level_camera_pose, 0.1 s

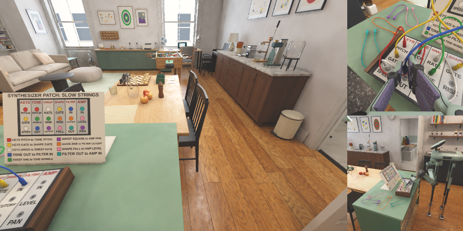R -642 374 169, -45 64 62, 80 0 60, 10. Base. Head -1 31. Camera 489, 0 51 86, 100 0 0
R339593292455564562580500560010 B500500500 E500500

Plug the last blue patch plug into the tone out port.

R338593293454564561580500560000
